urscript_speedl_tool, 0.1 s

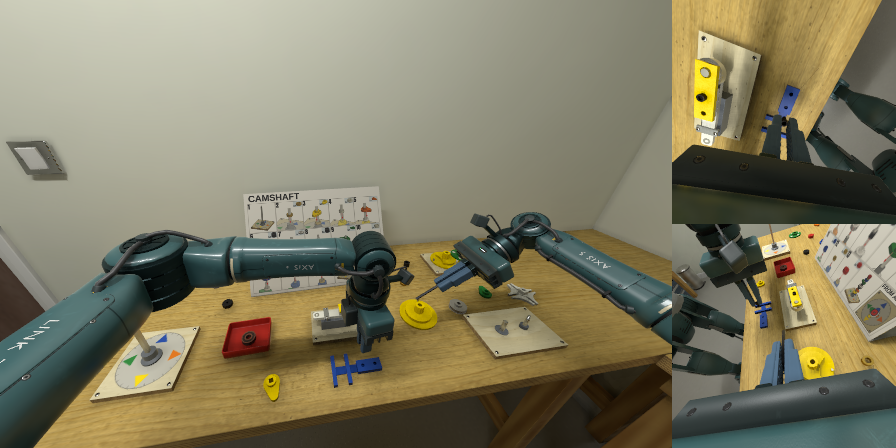R 237 347 382, -81 58 -13, -15 1 99, 4. L 56 412 287, 0 100 0, 26 0 -96, 9. Base. Camera 1311, 0 46 89, 100 0 0

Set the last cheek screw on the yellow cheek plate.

speedl(in_tool([0.000, 0.000, 0.000, 0.00, 0.00, 0.00]), a=5) # right
rq_move(254) # right
speedl(in_tool([-0.007, -0.051, -0.067, 0.01, 0.01, -0.47]), a=5) # left
rq_move(240) # left
set_base([0.000, 0.000, 0.00])
